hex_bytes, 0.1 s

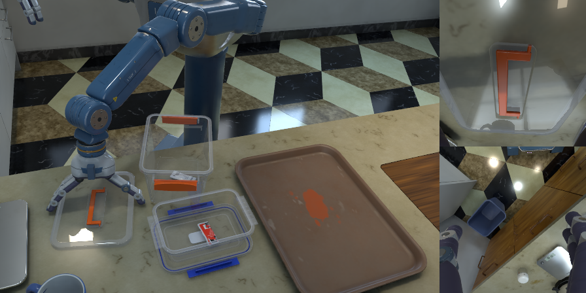R -475 407 931, 0 100 0, 91 0 -43, 126, tips 0 -75 146, 12 74 147, -12 74 147. L -227 721 591, 1 97 -23, 99 2 13, 126, tips 0 100 127, 12 -98 131, -12 -100 130. Camera 723, 5 65 76, 100 -8 0

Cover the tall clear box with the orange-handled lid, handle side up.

8008008008008008000008008008008008008008008008008008008008008008000008007E081980082F81B800827813
